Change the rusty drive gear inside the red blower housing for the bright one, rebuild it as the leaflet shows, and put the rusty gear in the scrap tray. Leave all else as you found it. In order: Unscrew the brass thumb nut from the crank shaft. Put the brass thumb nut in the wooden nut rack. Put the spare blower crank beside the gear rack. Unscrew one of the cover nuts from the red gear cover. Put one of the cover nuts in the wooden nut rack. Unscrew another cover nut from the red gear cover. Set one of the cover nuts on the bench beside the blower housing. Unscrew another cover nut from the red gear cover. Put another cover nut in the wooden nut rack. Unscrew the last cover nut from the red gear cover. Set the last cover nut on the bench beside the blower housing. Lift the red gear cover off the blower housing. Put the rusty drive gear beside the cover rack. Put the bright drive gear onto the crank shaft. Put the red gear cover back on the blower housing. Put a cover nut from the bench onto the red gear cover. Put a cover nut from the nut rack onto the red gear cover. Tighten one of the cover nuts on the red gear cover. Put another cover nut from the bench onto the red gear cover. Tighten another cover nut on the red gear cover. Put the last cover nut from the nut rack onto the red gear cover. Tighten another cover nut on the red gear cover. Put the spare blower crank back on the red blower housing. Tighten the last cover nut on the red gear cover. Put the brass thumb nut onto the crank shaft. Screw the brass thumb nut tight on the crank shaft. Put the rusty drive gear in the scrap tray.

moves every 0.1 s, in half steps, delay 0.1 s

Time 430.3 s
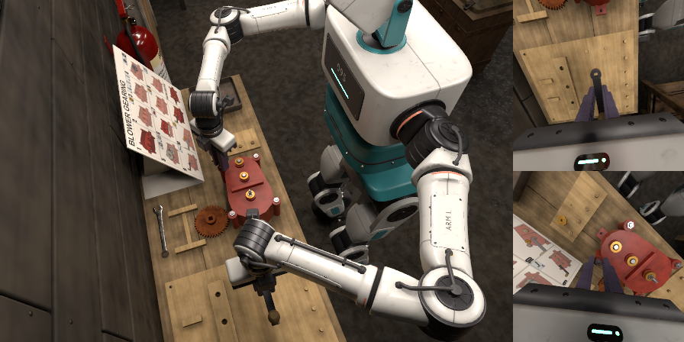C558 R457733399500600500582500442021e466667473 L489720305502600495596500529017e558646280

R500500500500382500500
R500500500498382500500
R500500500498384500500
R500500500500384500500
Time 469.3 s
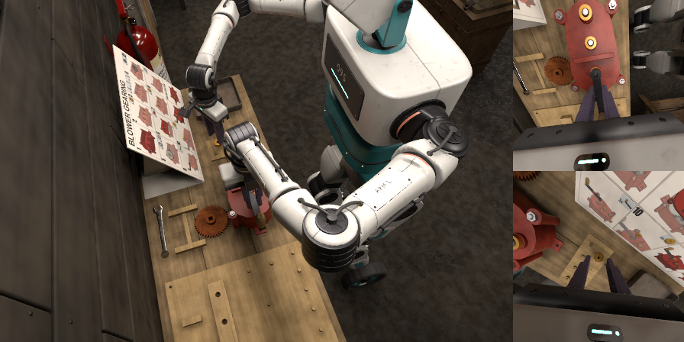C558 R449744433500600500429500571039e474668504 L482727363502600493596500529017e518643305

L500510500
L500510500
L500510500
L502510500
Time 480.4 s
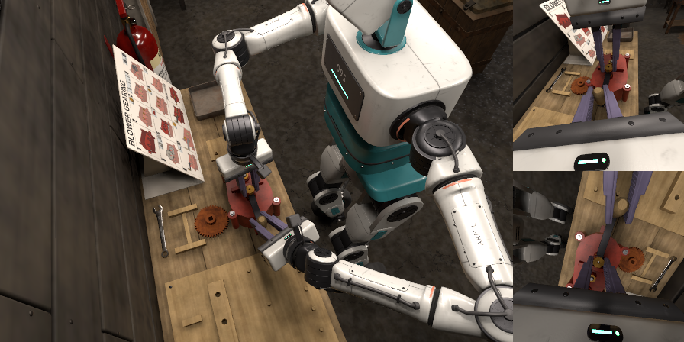C558 R479726373500600500410500457025e470667447 L484721350450556566580501560023e585660278

hold
R502500500500500500514
R502500500500500500510
hold
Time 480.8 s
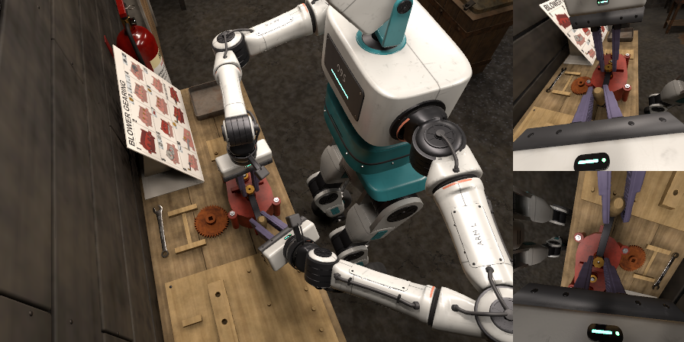C558 R479726373500600500409500459025e470667447 L484721350450556566580501560023e585660278

R500500500
hold
hold
R500500500500492500500
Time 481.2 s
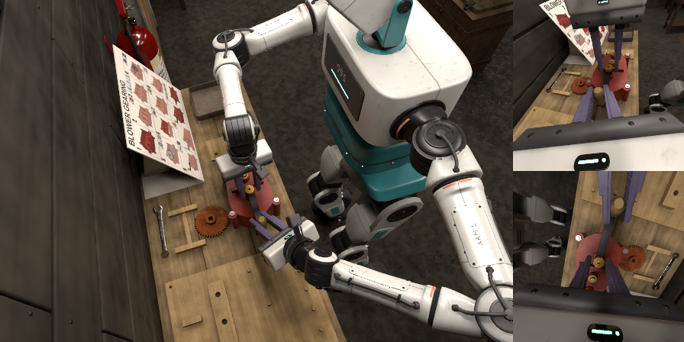C558 R479726373500600500409500459035e470667447 L484721350450556566580501560023e585660278

R500500500500452500500
R500500500500408500500
R498500500500386500500
R498500500500382500500
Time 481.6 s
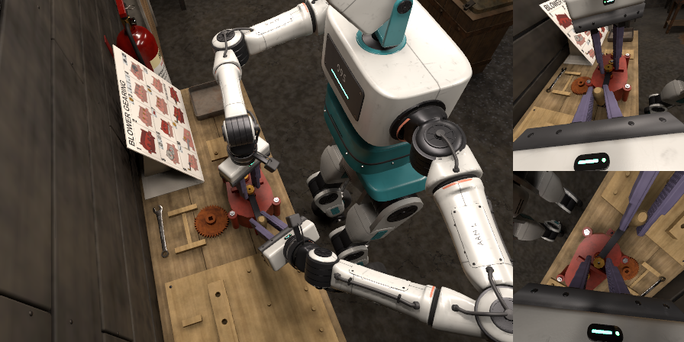C558 R479726373500600500438500422035e470667447 L484721350450556566580501560023e585660278

R500500500500384500500
R502500500498384500500
R500500500498382500500
R498500500500382500500
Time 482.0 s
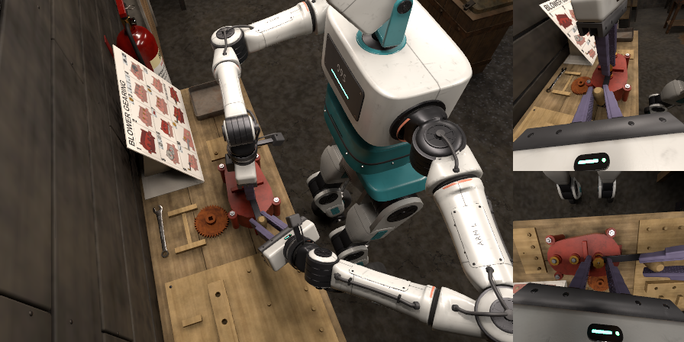C558 R479726373500600500521500402035e469665447 L484721350450556566580501560023e585660278

R500500500500384500500
R502500500500384500500
R500500500500384500500
R500500500500384500500
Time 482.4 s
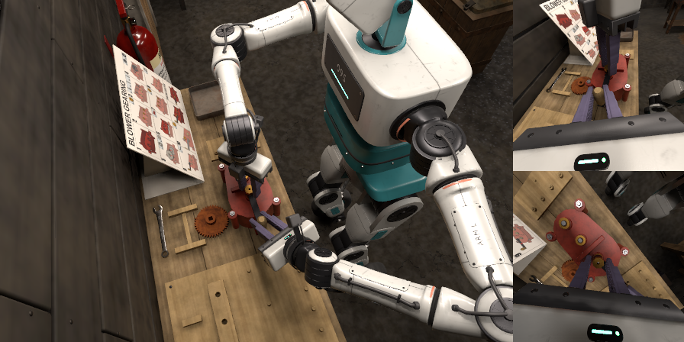C558 R479726373500600500589500455035e469663447 L484721350450556566580501560023e585660278

R500500500500384500500
R500500500500382500500
R500500500500382500500
R500500500500384500500
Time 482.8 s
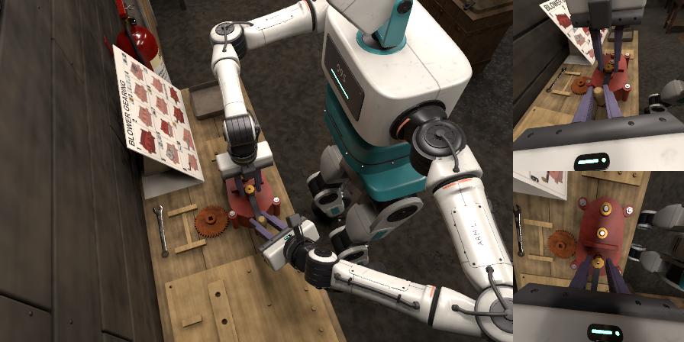C558 R479726373500600500591500541035e469661447 L484721350450556566580501560023e585660278

R500500500500384500500
R500500500500384498500
R500498500500384498500
R500498500500382500500
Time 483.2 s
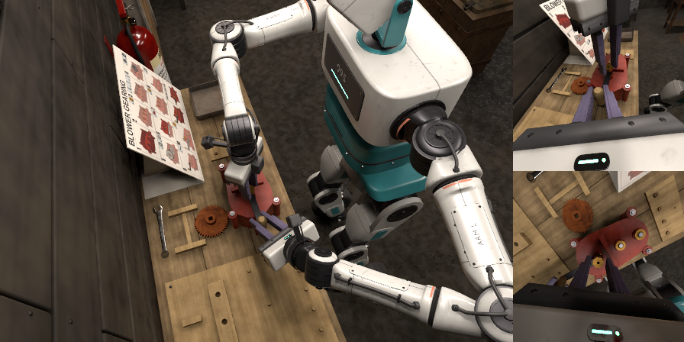C558 R479726373500600500527500596035e469660447 L484721350450556566580501560023e585660278

R500500500500382502500
R500500500500384500500
R498500500500384500500
R500500500500384500500
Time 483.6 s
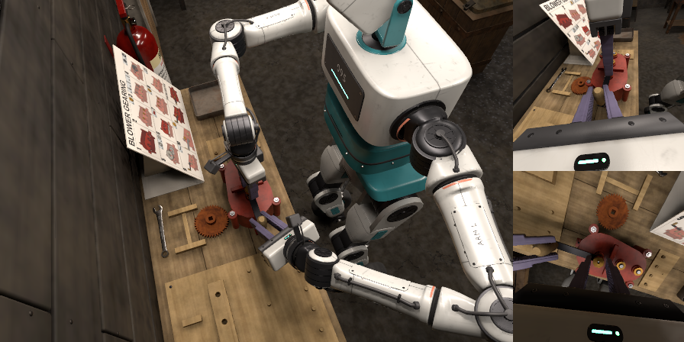C558 R479726373500600500442500582035e469660447 L484721350450556566580501560023e585660278

R500500500500384500500
R500500500500390500500
R500500500500432500500
R500500500500476500500
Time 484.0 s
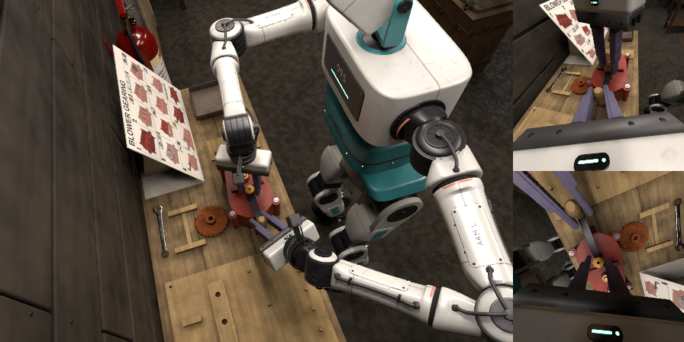C558 R479726373500600500401500514035e469659447 L484721350450556566580501560023e585660278

hold
hold
R500500500500502500465
hold
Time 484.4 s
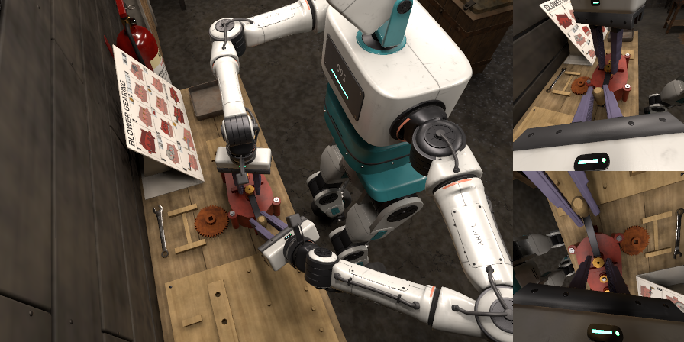C558 R479726373500600500400500510035e469659447 L484721350450556566580501560023e585660278

hold
hold
hold
hold
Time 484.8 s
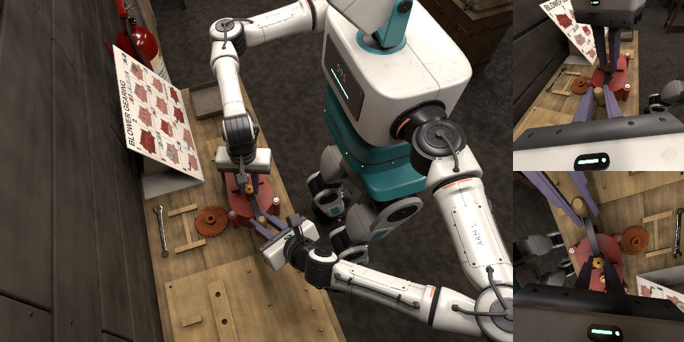C558 R479726373500600500401500510025e469659447 L484721350450556566580502560023e585660278

R502500500500508502500
R502500500500548502500
R500500500500592500500
R500500500500614498500
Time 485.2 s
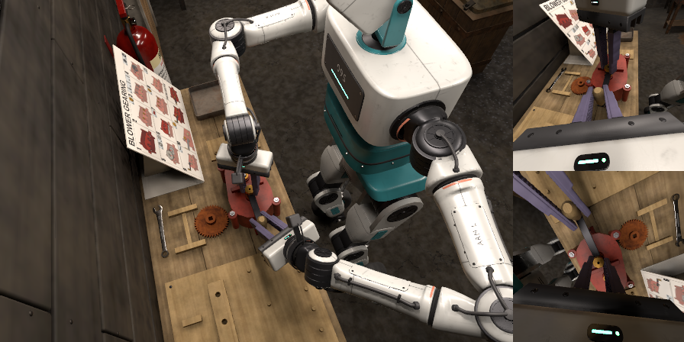C558 R479726373499600500406500535025e469659447 L484721350450556566580501560023e585660278

R500500500500618500500
R502500500500616500500
R502500500500616500500e500508500
R500500500500618500500 Le496496499
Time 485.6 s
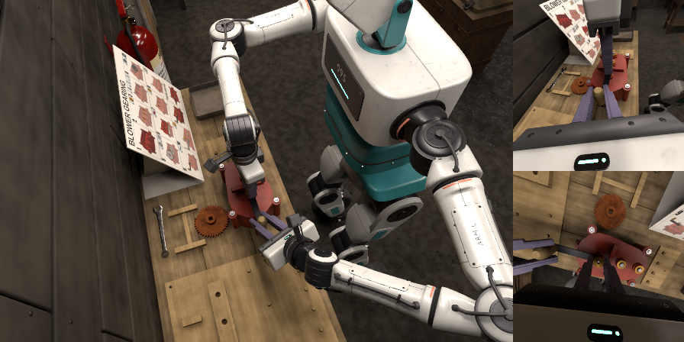C558 R479726373499600500467500594025e469659447 L484721350450556566580501560023e585660278

R500500500500618500500e502510498
R500500500498618500500 Le496492499
R500502502498618500500
R500500500500616500500
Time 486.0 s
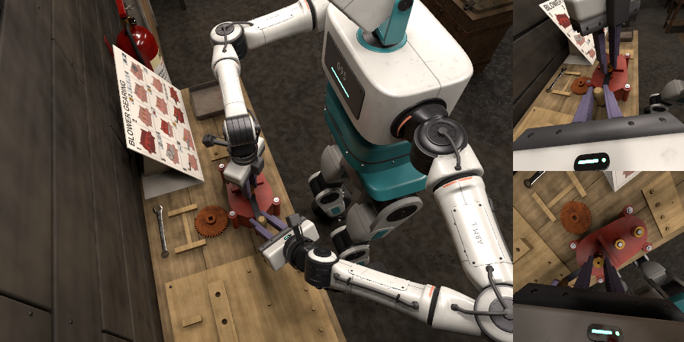C558 R479726373500600500553500585025e469662447 L484721350450556566580501560023e584659278

R500500500500616500500
R502500500500618500500
R500500502500618500500
R502500500500616500500
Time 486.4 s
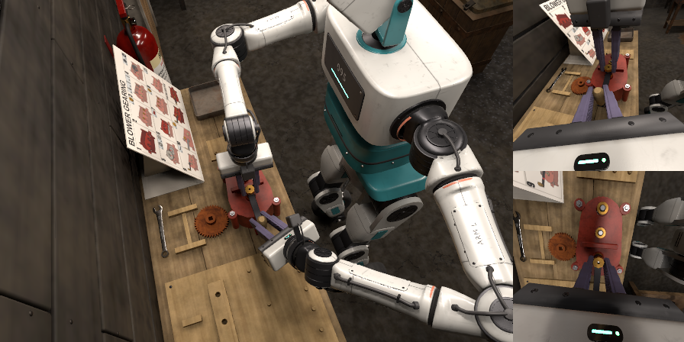C558 R479726373499600500599501512025e469663447 L484721350450556566580501560023e584660278

R502500500500618500500
R502500500500618500500
R500500500498616500500
R500500500498616500500
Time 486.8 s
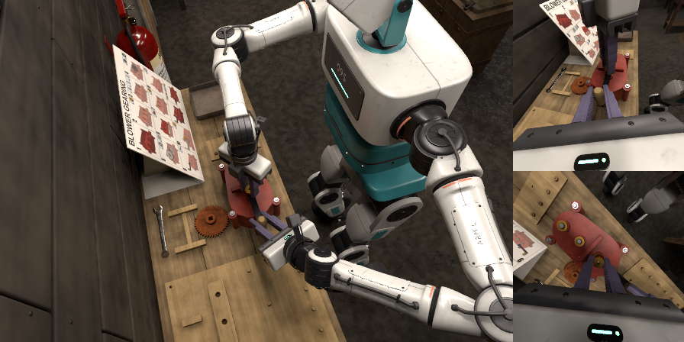C558 R479726373499600500572501431025e470664447 L484721350450556566580501560023e584660278

R502500500500618498500
R502500500500618498500
R502500500500618500500
R500498500500618500500
